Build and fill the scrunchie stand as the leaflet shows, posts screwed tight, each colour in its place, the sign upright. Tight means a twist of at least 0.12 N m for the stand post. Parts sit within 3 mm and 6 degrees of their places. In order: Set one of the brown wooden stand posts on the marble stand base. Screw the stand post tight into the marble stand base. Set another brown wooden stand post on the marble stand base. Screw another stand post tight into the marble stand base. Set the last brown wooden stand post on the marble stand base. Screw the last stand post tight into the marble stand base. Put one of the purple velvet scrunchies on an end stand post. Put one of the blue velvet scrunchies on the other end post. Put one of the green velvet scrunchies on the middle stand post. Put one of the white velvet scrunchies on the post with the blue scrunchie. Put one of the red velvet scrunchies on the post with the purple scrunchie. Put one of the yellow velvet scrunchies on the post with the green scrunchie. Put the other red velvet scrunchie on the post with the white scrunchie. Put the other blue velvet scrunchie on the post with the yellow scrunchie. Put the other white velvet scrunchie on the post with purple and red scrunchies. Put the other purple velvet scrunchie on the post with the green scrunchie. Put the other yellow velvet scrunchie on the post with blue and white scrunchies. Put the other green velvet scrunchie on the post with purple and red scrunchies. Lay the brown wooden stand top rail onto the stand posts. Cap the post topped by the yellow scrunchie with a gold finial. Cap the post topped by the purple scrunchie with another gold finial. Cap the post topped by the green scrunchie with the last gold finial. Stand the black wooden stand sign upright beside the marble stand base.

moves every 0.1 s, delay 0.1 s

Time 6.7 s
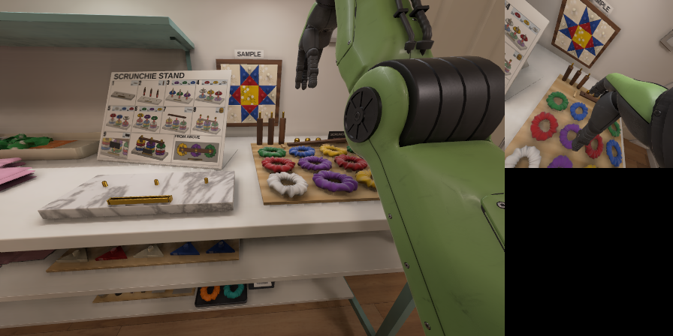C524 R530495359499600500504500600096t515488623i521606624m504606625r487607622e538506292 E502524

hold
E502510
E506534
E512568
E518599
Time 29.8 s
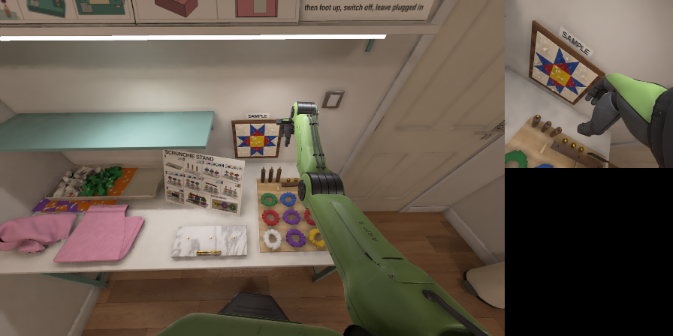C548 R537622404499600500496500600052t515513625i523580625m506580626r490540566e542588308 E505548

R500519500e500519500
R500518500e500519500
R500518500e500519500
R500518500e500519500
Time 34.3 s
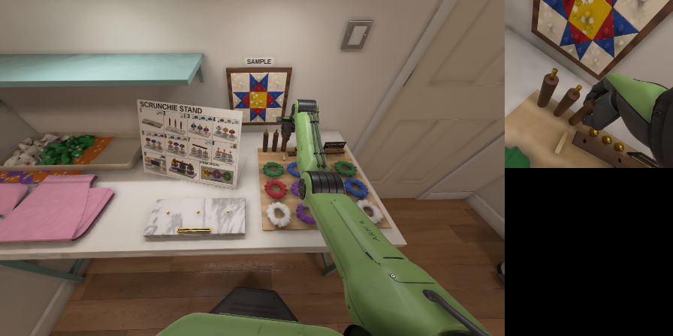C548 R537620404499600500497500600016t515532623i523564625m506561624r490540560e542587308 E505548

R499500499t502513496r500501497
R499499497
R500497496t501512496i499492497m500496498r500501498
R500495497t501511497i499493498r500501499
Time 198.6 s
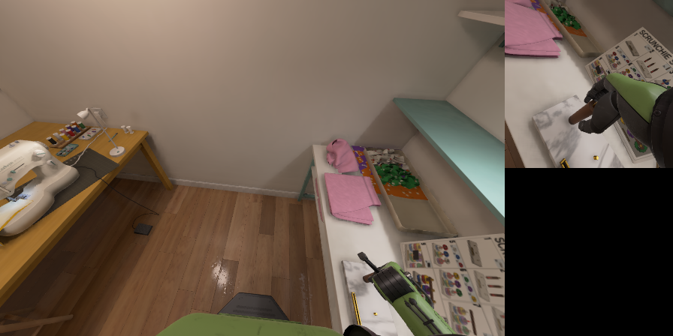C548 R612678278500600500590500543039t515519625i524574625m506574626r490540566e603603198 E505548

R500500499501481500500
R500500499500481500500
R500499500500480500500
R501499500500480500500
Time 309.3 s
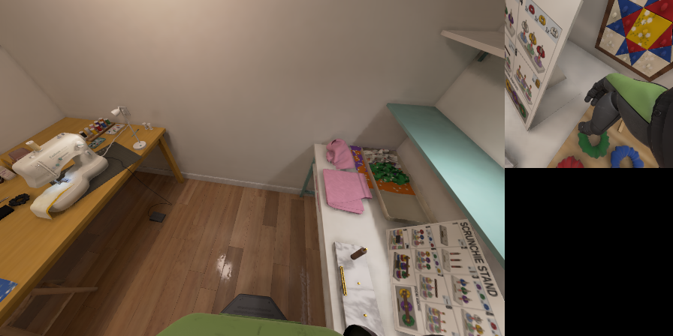C548 R662692212471593525596526513045t515517624i524576626m506577625r490540566e611582190 E505548

R521483495501484496500
R520483495501484495500
R519484495500485493500
R518485494500485492500
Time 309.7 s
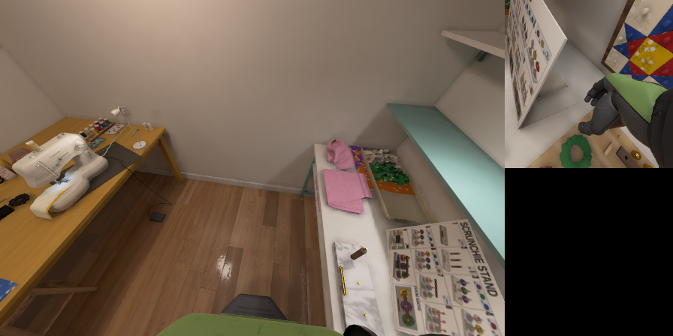C548 R670685210472594519591520536045t515517624i524576626m506577625r490540566e612584193 E505548

R517486492499486491500
R515488490498487491500
R515490490497488490500
R515492489496488489500
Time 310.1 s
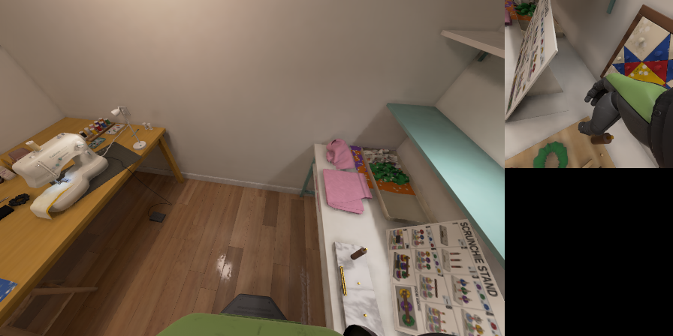C548 R678679206481597512584510553045t515517624i524576626m506577625r490540566e612587195 E505548

R514494488495489488500
R512496488494491489500
R509498490495494491500
R506499493497496494500
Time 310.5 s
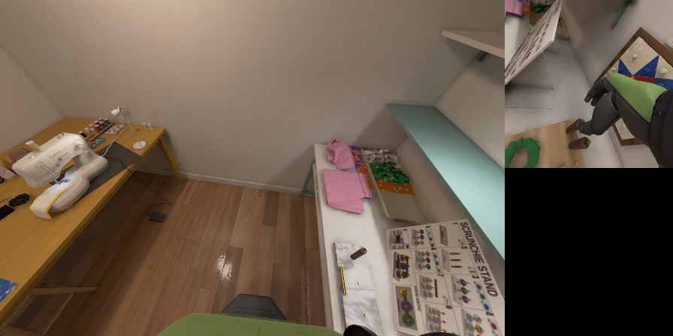C548 R684677201496600503576501565045t515517624i524576626m506577625r490540566e612590197 E505548

hold
R501499499499500499500
hold
hold
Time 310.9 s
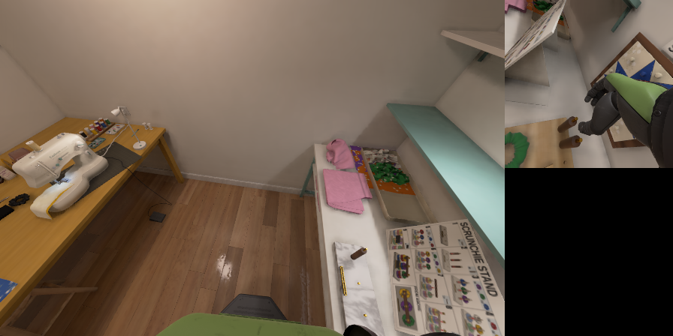C548 R685677199500600501574500567045t515517624i524576626m506577625r490540566e612590198 E505548

R499500500500500500500
hold
hold
R499500500
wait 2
R499502500500501500500
R498505500500503500500
R497510500500506500500
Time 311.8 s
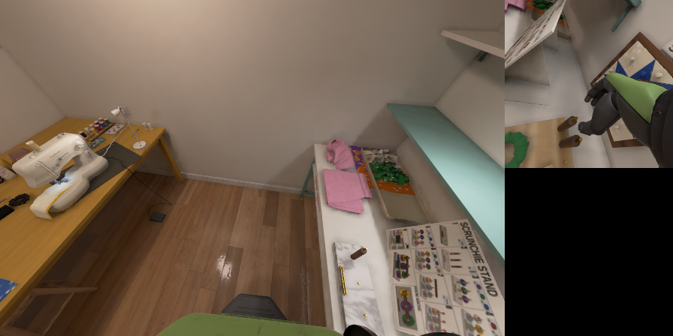C548 R685677199500600501575500566045t515517624i524576626m506577625r490540566e611591197 E505548

R497513499500507500500
R497511499500506500500
R499506500500504500500
R499503501500502500500
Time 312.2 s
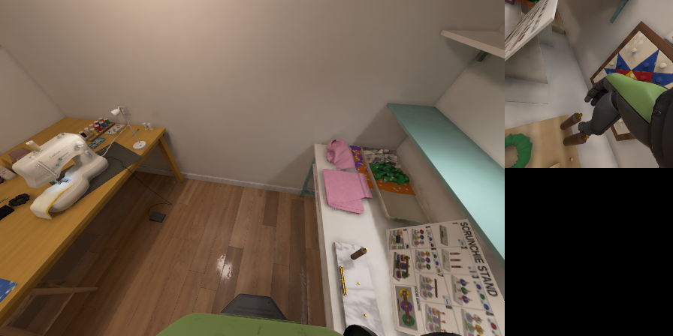C548 R684682199500600501581500559045t515517624i524576626m506577625r490540566e610592197 E505548

hold
R500500500
hold
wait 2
R500502500
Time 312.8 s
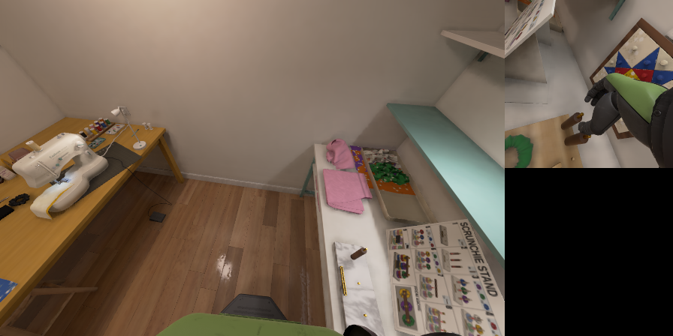C548 R684683199500600501581500558045t515517624i524576626m506577625r490540566e610593197 E505548

R500508500e500508500
R500516500e500516500
R500523500e499523500
R500528499e498526501
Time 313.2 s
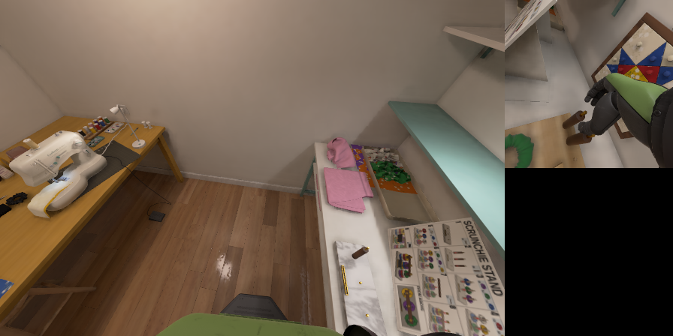C548 R684683199500600501581500558045t515517624i524576626m506577625r490540566e610593197 E505548

R500529499e498527501
R501526500e499525501
R501520500e501521500
R502512500e502514499
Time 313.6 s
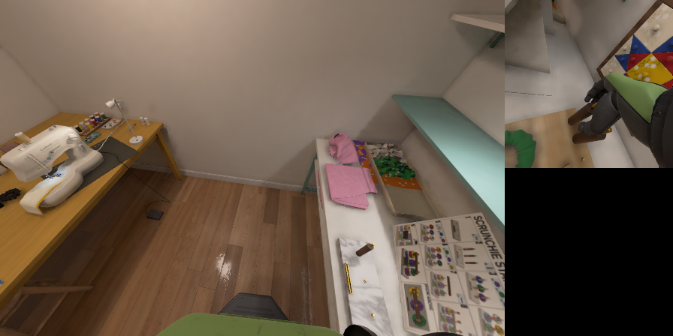C548 R684684199500600501581499558045t515517624i524576626m506577625r490540566e610593197 E505548

R501504500
hold
hold
hold
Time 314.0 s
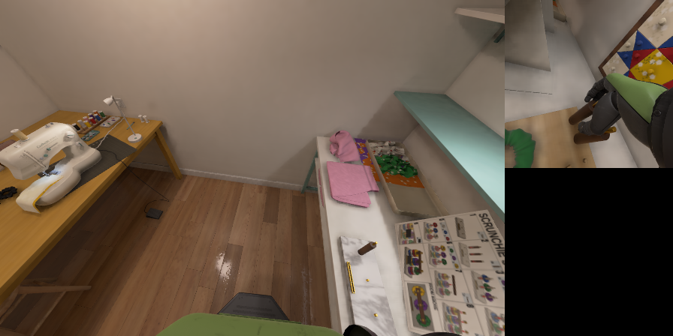C548 R684682199500600501581500558045t515517624i524576626m506577625r490540566e610592197 E505548

hold
Rt500507500i500492500m500493500
Rt500512500i500487500m500488500
Ri500487500m500488500
Rt500509500i500494500m500495500
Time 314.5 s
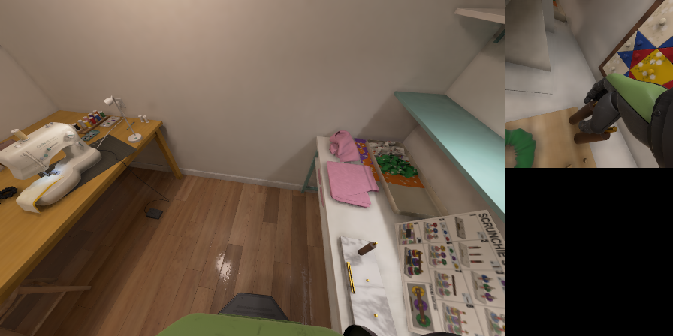C548 R684682199500600501581500558029t515525624i524567626m506569625r490540566e610592197 E505548

Rt500503500i500497500m500495500
Rt500498500m501500500
Rt501509497i499492497m500495498r500500499
Rt502516495i498489497m500493497r500500497
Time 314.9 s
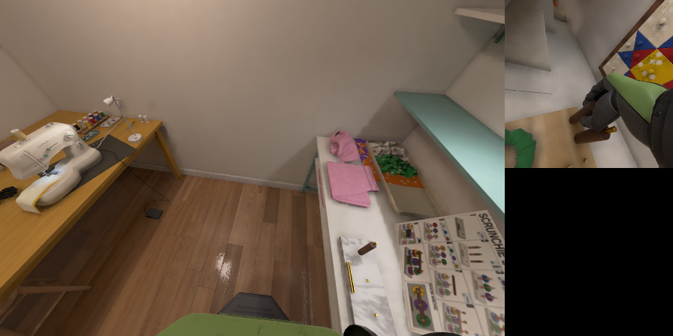C548 R684682199500600501581500558021t515528624i524563626m506564625r490540566e610592197 E505548

Rt501512497i499493498m500495498
Rt502512497i499492498m500496499r500500497
Rt502514496i498491497m500495498r500500497
Rt502515496i498490497m499494498
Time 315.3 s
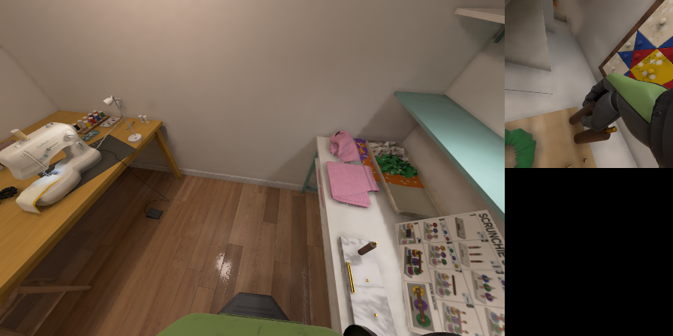C548 R684682199500600501581500558017t515530624i524562625m506562624r490540563e610592197 E505548

Rr500500497
Rt502513496r500500497
Rt502512497i499491498m500496499
Rt501511497i499492498r500501497
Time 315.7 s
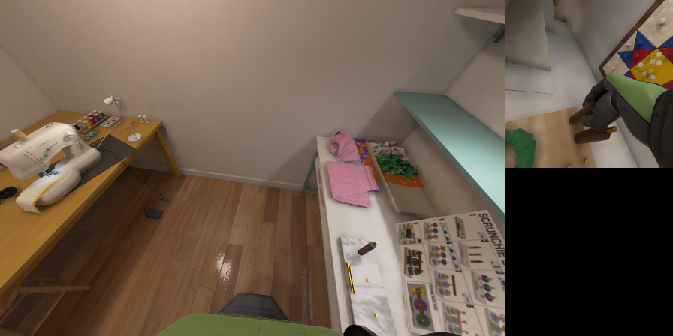C548 R684682199500600501581500558016t515530624i524562625m505561624r490540559e610592197 E505548

R500499500t501510498i499493498m501497499
Rt501508498i499494498
Rt501507498m500498499r500501499
Rt501506499i499495499r500502499
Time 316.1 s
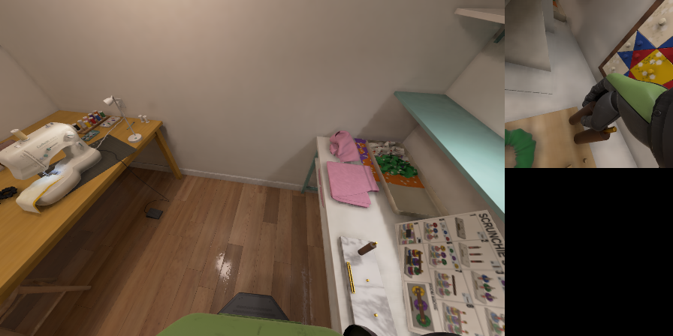C548 R684682199500600501581500558017t514529624i524561626m507561625r490541557e610592197 E505548

Rt501505499i499496499m500499500r500501500
R500496500r500500501e500496500
R500489500r500499502e500489500
R499485500t501505499e500485500
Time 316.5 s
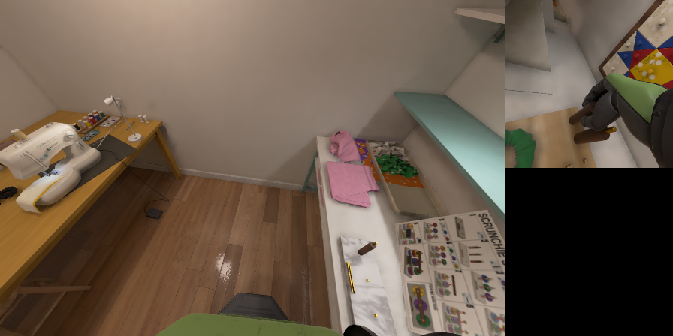C548 R684682199500600501581500558018t514529624i524561626m506562625r490542557e610591197 E505548

R499488500t501504499i499497499m500499499r500500502e499487500
Rr500500502
hold
R500500500r500499501
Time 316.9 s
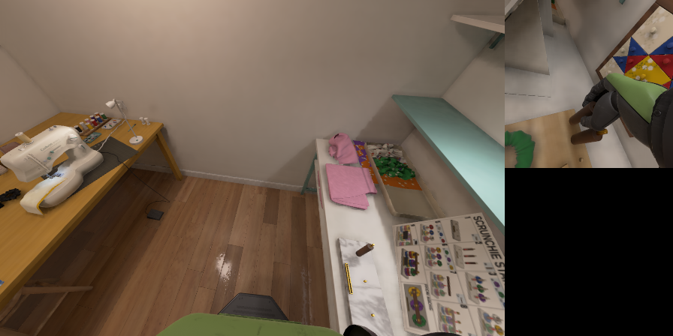C548 R684682199500600501581500558018t514528624i524562626m506562625r490542559e610592197 E505548

Rt502507499i499496499
Ri499495499r500500499
R500498500
R500493500r500501498e500493500
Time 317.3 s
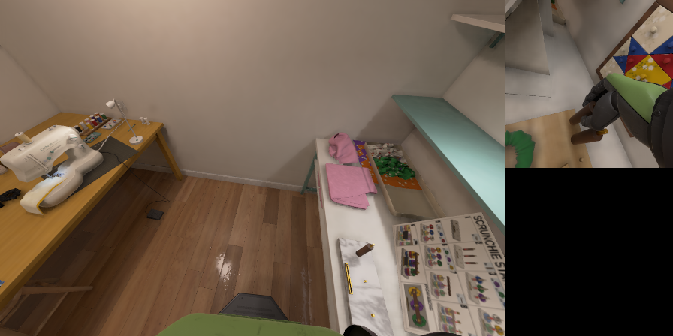C548 R684682199500600501581500558018t515529624i524562626m506562625r490542559e610592197 E505548

R500486500t501505499e500485500
R499478500t500504499i499496499r499500500e501479500
R498473501t500503499r500499501e501475499
R499472501r500499502e501474499
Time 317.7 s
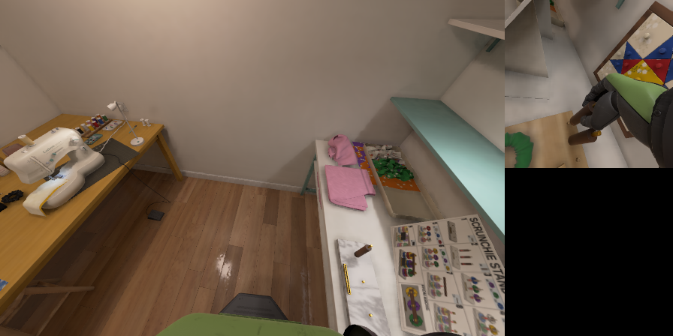C548 R684682199499600501581500558018t515529625i524562626m506562625r490542558e610590197 E505548

R499475501t501504499e501476500
R499476500e500477500
R498479500e499479500
R498485500t501505499e498484500
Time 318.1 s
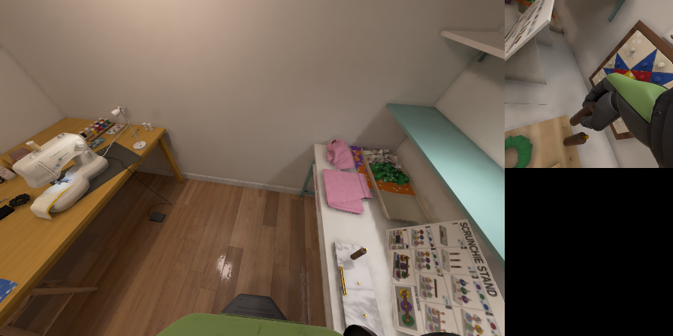C548 R684681199499600501581500559019t515528624i524562626m506562624r490541560e610591197 E505548

hold
hold
R501500500
R501499500
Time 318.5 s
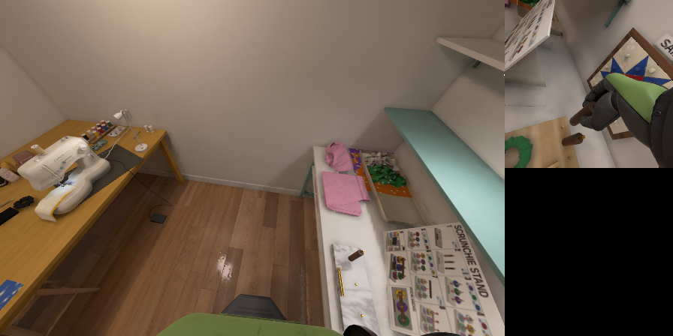C548 R684682199500600501581500558019t515528624i524562626m506562624r490541560e610593197 E505548

hold
R498499500
R496500500501499501500
R491502501501497502500
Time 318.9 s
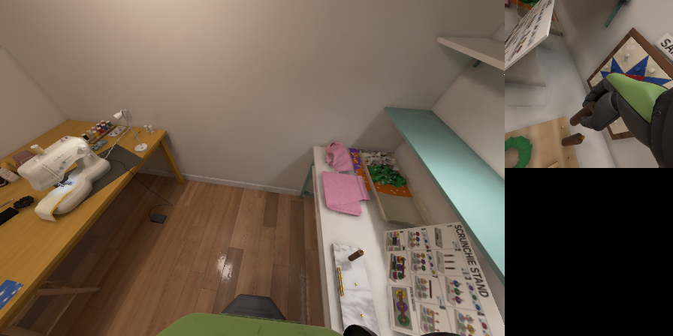C548 R684682199499600501581500559019t515528624i524562626m506562624r490541560e610592197 E505548

R483504501502494504500
R476505502502491506500
R472506502502489507500
R470506502502487506500
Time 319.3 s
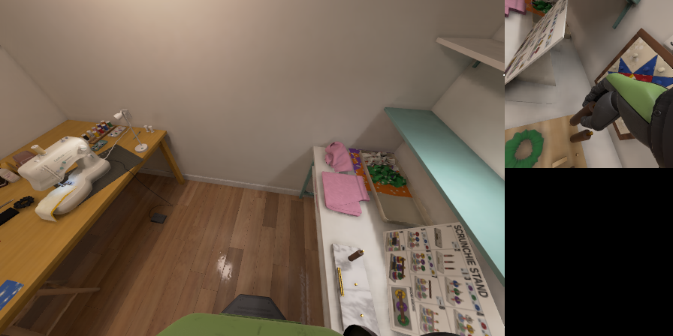C548 R676685200492600503575504567019t515528624i524562626m506562624r490541560e609592194 E505548

R470506501502485505500
R471505501501485504500
R473504502501485504500
R474504502501485503500
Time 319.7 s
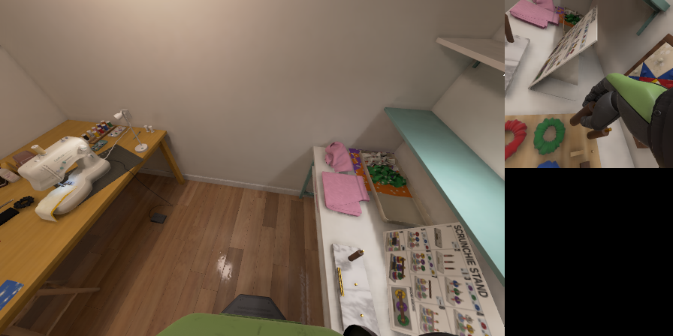C548 R663688200485599503559507581019t515528624i524562626m506562624r490541560e607591190 E505548

R475504503501484502500
R476503504501484501500
R478502506501484500500
R478502508501485499500
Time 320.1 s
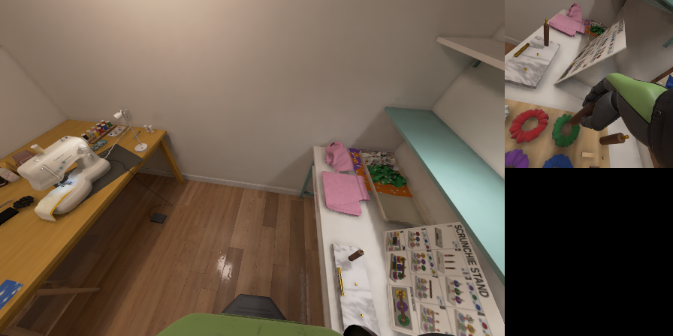C548 R653689201483598500538507592019t515528624i524562626m506562624r490541560e607588187 E505548

R478502511501485499500
R479502512501485499500
R480502514502485499500
R479501517502485499500
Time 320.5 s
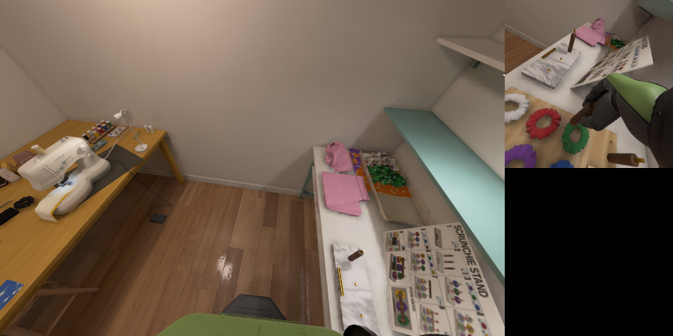C548 R644690206485599498517504598018t515528624i524562626m506562624r490541560e608585186 E505548

R479501523502485498500
R480500529502485498500
R481499536502487498500
R482498541501489499500
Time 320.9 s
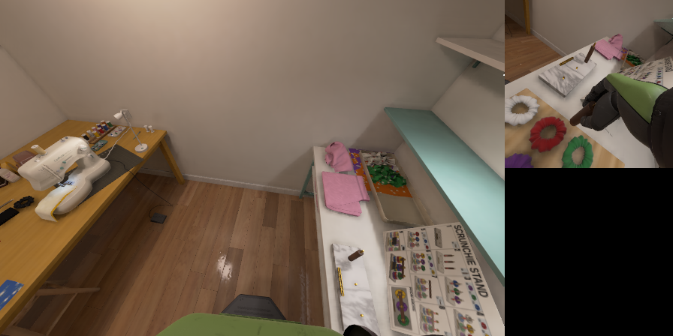C548 R635691216489599498495501600018t515528624i524562626m506562624r490541560e610581188 E505548

R483497543500492499500
R483497543500494499500
R484496542
R485495542500499499500
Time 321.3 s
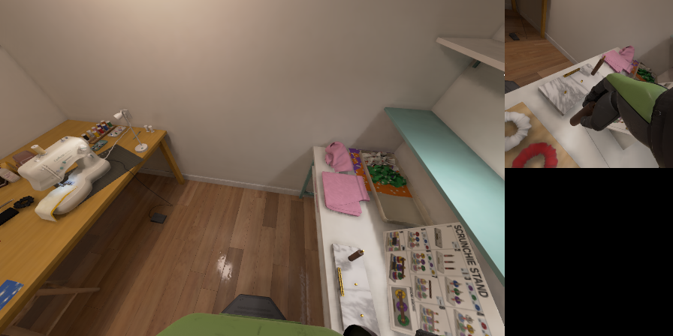C548 R628690234491600497484501599018t515528624i524562626m506562624r490541560e615577193 E505548

R485494542
R485492541500501499500
R485491541500504499500
R485490542500506498500
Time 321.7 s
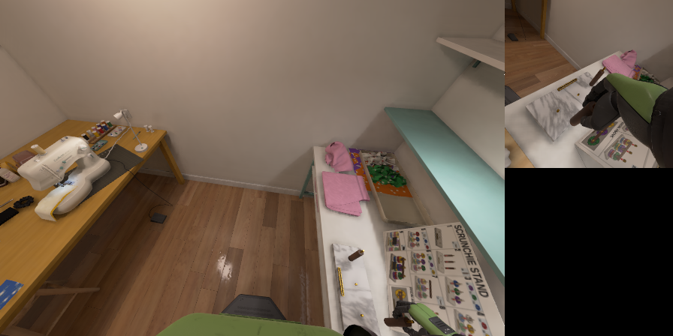C548 R622687252492600497485502599018t515528624i524562626m506562624r490541560e619575200 E505548

R485489542501508498500
R485488540502510498500
R487488537502511498500
R490488531502511498500
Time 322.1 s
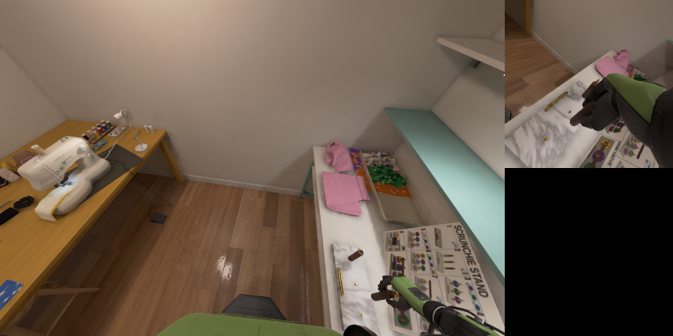C548 R615682269495600499498501600018t515528624i524562626m506562624r490541560e620575204 E505548

R493491521502508499500t501506498i500496498
R496494511502505500500
R498498504m500499500r500501499
Rt501508498i499494498m500498499
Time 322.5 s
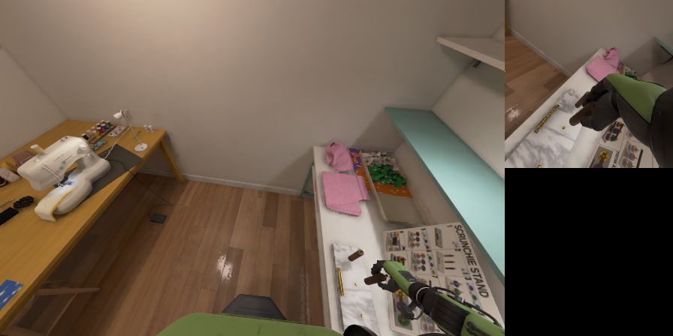C548 R613679277496600502509499600018t515529624i524562625m506562624r490541560e620576204 E505548

Rt502513497i498492498m499495499r500501498
Rt502516496i498491497m499494498r500501498
R500501501t502517495i498490497r500501498
R500506500t502515496m500494498e501505502
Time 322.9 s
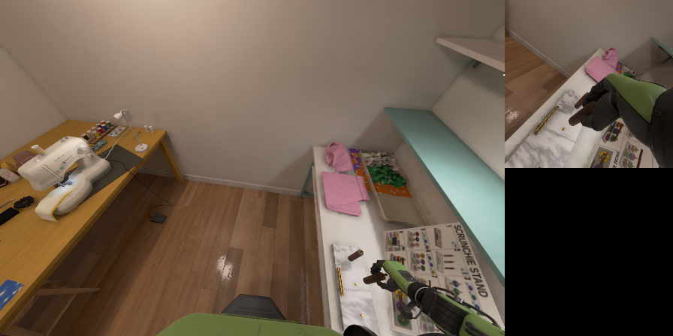C548 R613679277496600502509498600016t515530624i524561626m506561625r490543557e620577205 E505548

R500514500t502513496i498491497m500495498r500500499e501514501
R500521500t501511497e499522499
R500524501t501510498i498493498m500496499e499524499
R500521501t501509498i499493498m500497499e501521501
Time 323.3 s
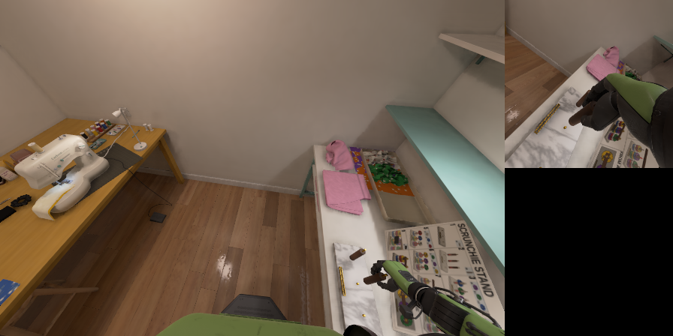C548 R613679277496600502509498600016t515530624i524561626m506561625r490543556e620578204 E505548

R500514501t501508498e501513502
Rt501507498i499494498m500498499
Rt501506499i499495499
R499499499m500499499r500500501
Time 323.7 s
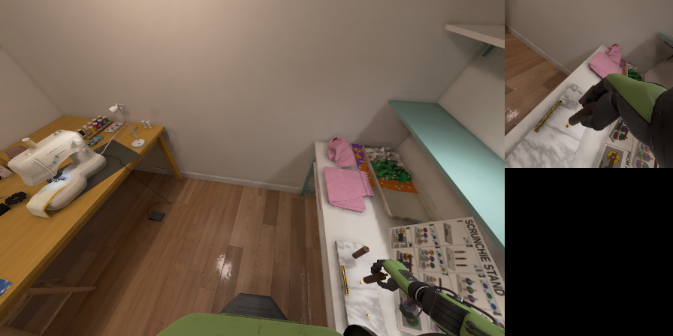C548 R613679277496600502509498600017t515529624i524561625m506561625r490543556e620576205 E505548

hold
Rt501506499i499496499r500499501
R500500500500500499500t501505499r500499501
Rt501504499m501499500r500499502
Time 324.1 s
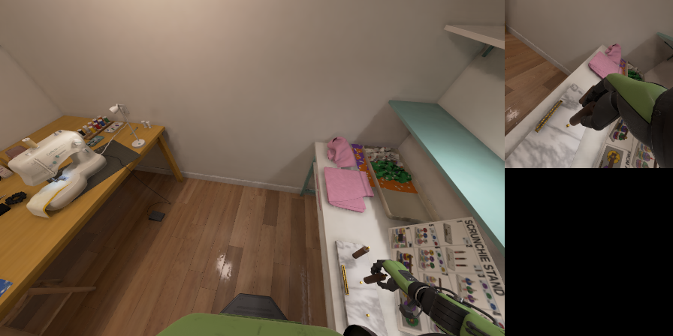C548 R613679277496600502509499600018t515529625i524561626m506562625r490542557e620576205 E505548

R498500501500500498500i499497499r500499502
R498500501500500498500t501503499r500499503
R499500500500500498500
Rm500499500r500500502
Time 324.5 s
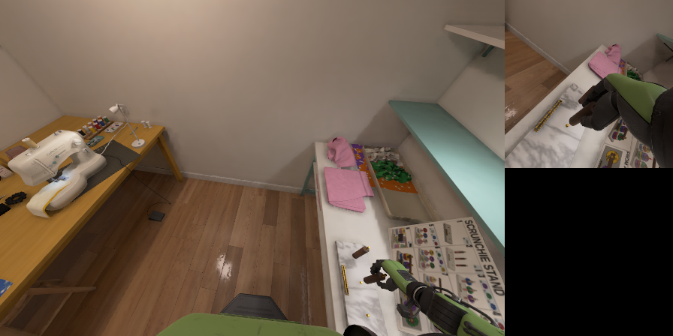C548 R613679277499600502509498600018t515528624i524561626m507562625r490541560e620577204 E505548

Rt501506499i499496499
Rt501508498m499498499r500500499
Rr500501498
R499501500t500506499
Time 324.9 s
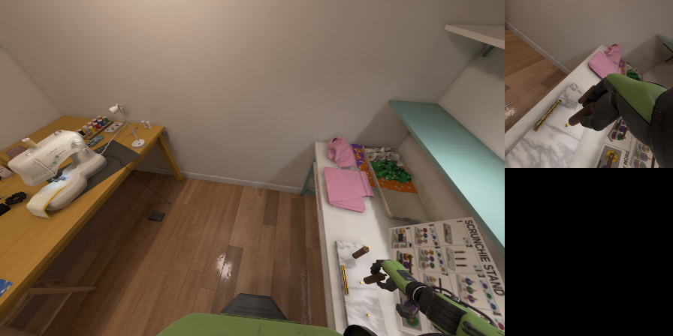C548 R613679277500600502509498600018t515529624i524561626m506562625r490541561e620577204 E505548

R499507500i499495498m500498499e500507500
R500515500t500506498r500500499e501515501
R500521501t501507498e500521500
R500521501t501508498r500500499e501520501
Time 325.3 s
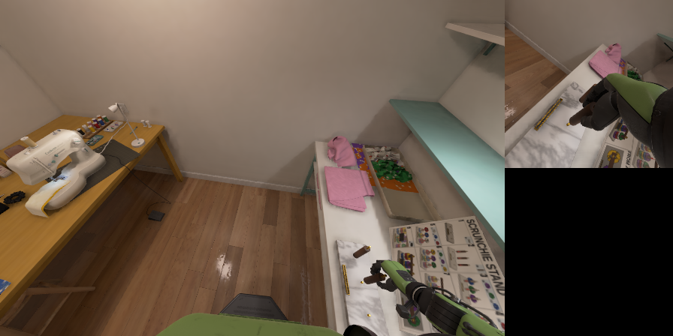C548 R613679277500600502509498600018t514529624i524561625m506562625r490542559e620579204 E505548

R500515500t501510498i499494499m500497499r500500499e501515501
R500506500t501513497i499493498m500495498r500501498
Ri499492498
Rt501511497
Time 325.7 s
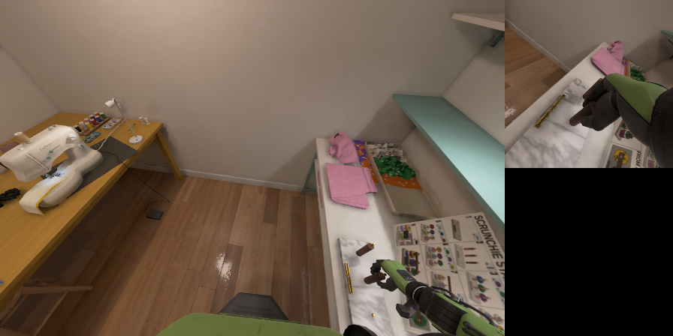C548 R613679277500600502509498600017t514530624i524561626m506562625r490543557e619577204 E505548

Rt501509498i499493498m500496499r500500499
Rt501505499i499496499m500498500
Rt501504499r500499501
Rr500499502
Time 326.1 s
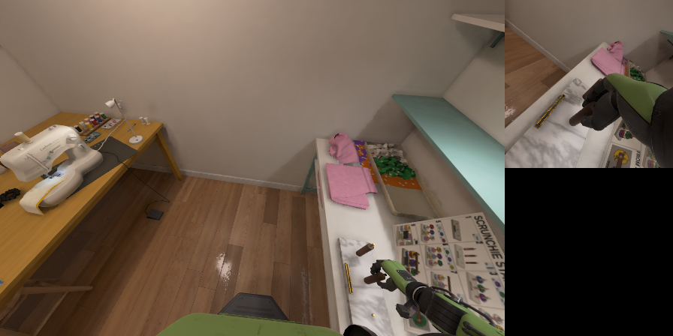C548 R613679277500600502509498600017t514529624i524561626m506562625r490543556e619577204 E505548

R499501500t501504499m500498499r500499503
Ri500497499m500499499
Rt501504499r500500502
Rr500500502
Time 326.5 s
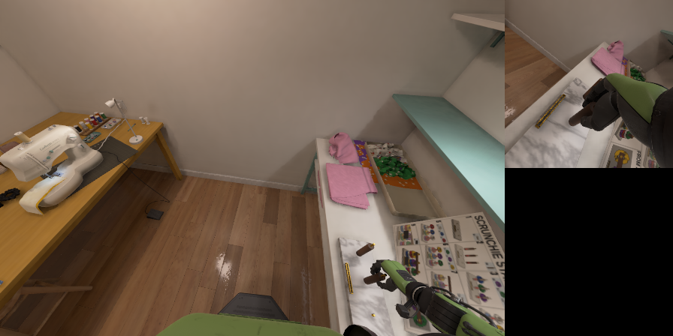C548 R613679277500600502509498600018t515528624i524561626m506562625r490542559e620577204 E505548

Rt501505499
hold
Rt501507499i499496499m500498499
R500502500r500500499
R500505500r500500498e500506500
